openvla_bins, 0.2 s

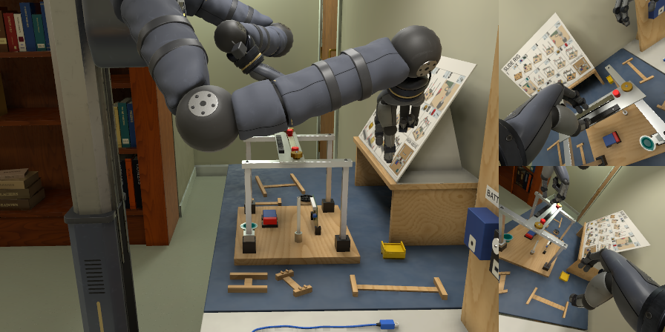R 248 -35 876, 5 90 43, 15 -44 89, 56, tips 15 11 125, 24 82 126, 7 82 125, -10 40 66, -21 39 59. L 72 -107 1132, 5 96 28, -100 6 0, 16, tips 15 -31 125, 24 -62 126, 7 -62 125, -10 -39 65, -21 -40 59. Base. Camera 1362, -2 -95 -30

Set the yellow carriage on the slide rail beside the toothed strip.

128 128 128 128 128 128 152 128 126 128 128 130 128 128 127 127 128 128 128 128 128 128 128 128 128 128 128 128 41 128 128 128 128 128 128 128 128 128 128 127 129 128 128 128 128 128 128
